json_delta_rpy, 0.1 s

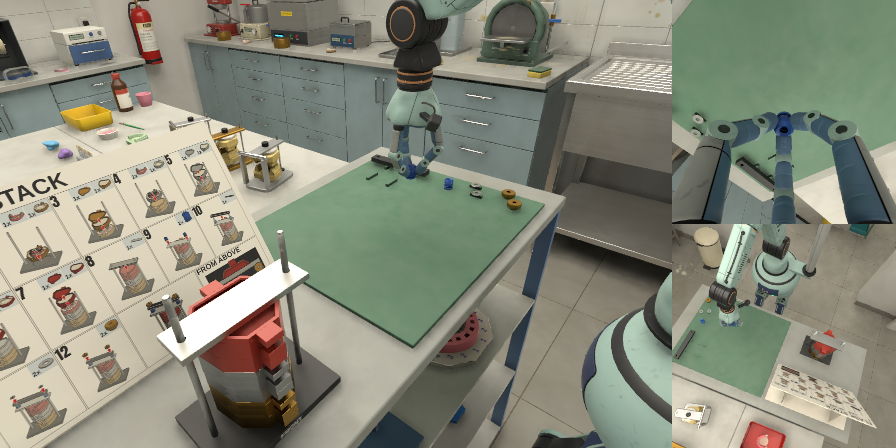R 446 -34 137, 0 -1 -100, 91 41 0, 14, tips 0 -16 146, 13 8 146, -12 7 146. Base. Camera 49 588 476, 59 -61 -53, -74 -67 -5

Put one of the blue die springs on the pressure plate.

{"arm": {"position": {"x": -3.7, "y": 21.8, "z": 7.4}, "rotation": {"roll": 0.1, "pitch": -0.1, "yaw": 1.6}, "grip": 0.00}}
